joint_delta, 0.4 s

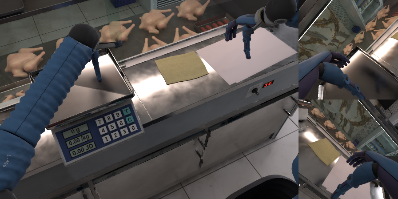R joints 105 55 -67 123 74 -95 65, 635 -215 195, -1 3 -100, 100 0 -1, 101, tips 15 -17 141, 23 99 142, 6 99 142, -10 100 137. L joints 128 55 -105 102 83 -68 47, 788 303 181, -1 -3 -100, -100 7 1, 101, tips 15 17 141, 23 -99 142, 6 -99 142, -10 -100 137. Torso joints 231. Camera 46 425 898, 57 -26 -78, -44 -90 -2

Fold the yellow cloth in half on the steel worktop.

R476462483444460539495468t500518502i500482500m500483500r500483500 L482424516491506524541468t499482502i500518500m500517500r500517500
